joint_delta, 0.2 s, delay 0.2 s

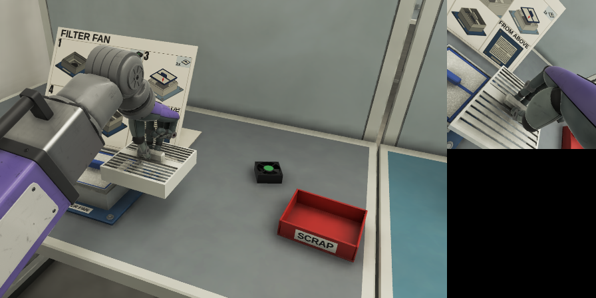R joints 1 113 57 3 -76 -4, 657 11 132, 1 1 -100, 100 6 1, 9, tips 16 36 121, 24 60 122, 6 60 123, -8 29 64, -17 31 56. Torso joints 480. Base. Camera 112 -354 514, 81 31 -50, 38 -92 5

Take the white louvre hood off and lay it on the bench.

R568463491542536428491t500516493i499493498m499491496r500500499l501500500 B500500500
